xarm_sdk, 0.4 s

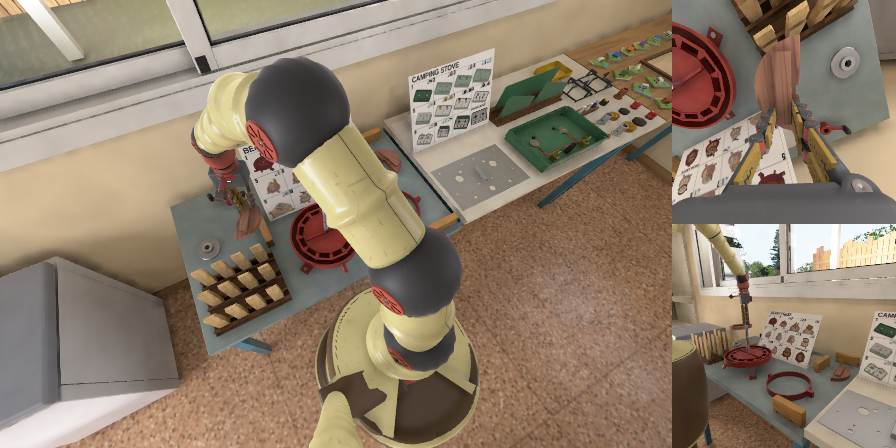R 577 257 969, 1 1 -100, 36 93 1, 25. Base. Camera 38 170 1702, 43 -18 -88, -38 -93 0
arm.set_servo_cartesian([576.9, 257.1, 968.9, 179.5, 0.6, 158.8])
arm.set_gripper_position(163)
base.move(0.0, 0.0, 0.0)

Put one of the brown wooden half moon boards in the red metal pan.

arm.set_servo_cartesian([519.7, 176.6, 1009.9, 180.0, 0.0, 138.9])
arm.set_gripper_position(0)
